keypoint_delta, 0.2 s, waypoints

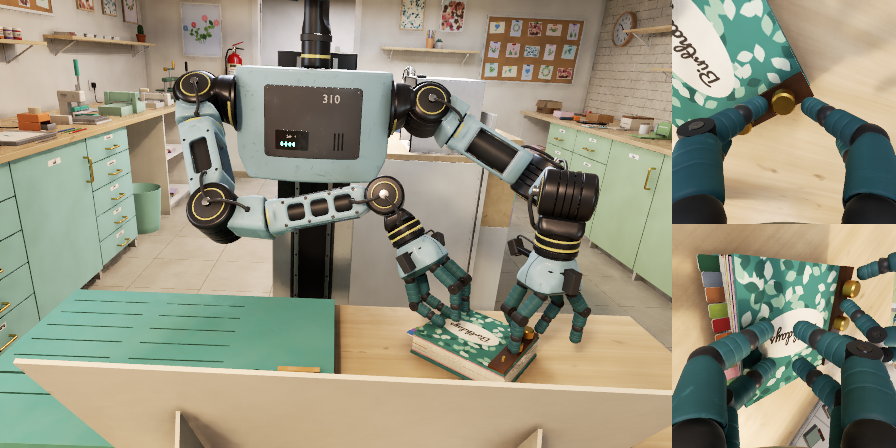R 207 382 667, 51 76 -39, 60 -65 -47, 14, tips 19 -15 131, 19 15 131, -19 15 131, -19 -15 131. L 325 380 608, 0 100 0, 95 0 30, 26, tips 18 21 131, 19 -21 131, -19 -56 131, -19 56 131. Base. Camera 441, 1 33 94, 100 -4 0

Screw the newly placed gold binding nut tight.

R499509499490510508509490493t501484503i500500500m500500500r500482504 L507501502490500518511500483t500500500i500500500m500500500r500501500 B500501500
